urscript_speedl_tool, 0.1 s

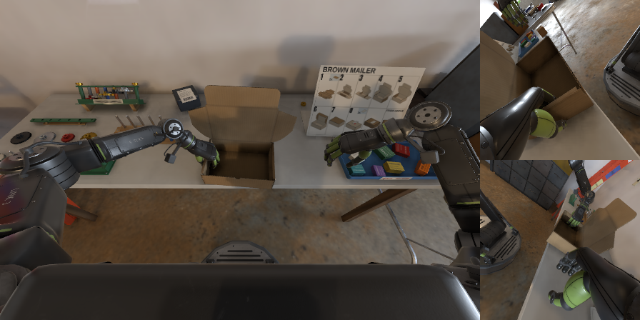R 331 449 301, 0 100 0, -99 0 16, 45, tips 15 17 124, 21 77 125, 4 77 125, -13 78 122, -28 80 109. L -134 577 371, -6 100 0, -100 -6 3, 4, tips 14 -40 124, 21 -58 123, 3 -59 124, -13 -60 121, -28 -61 109. Base. Head 0 55. Camera 1299, 0 82 57, 100 0 0

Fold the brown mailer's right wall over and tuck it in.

speedl(in_tool([0.008, 0.021, -0.011, 0.04, -0.01, 0.00]), a=5) # right
rq_move(133) # right
set_thumb([0.000, 0.000, 0.000]) # right
set_index([0.000, 0.000, 0.000]) # right
set_middle([0.000, 0.000, 0.000]) # right
set_ring([0.000, 0.000, 0.000]) # right
set_little([0.000, 0.000, 0.000]) # right
speedl(in_tool([0.004, 0.018, 0.002, 0.04, -0.01, 0.00]), a=5) # left
rq_move(255) # left
set_thumb([0.000, 0.000, 0.000]) # left
set_index([0.000, 0.000, 0.000]) # left
set_middle([0.000, 0.000, 0.000]) # left
set_ring([0.000, 0.000, 0.000]) # left
set_little([0.000, 0.000, 0.000]) # left
set_base([0.016, -0.091, 0.00])
set_head([0.00, 0.00])
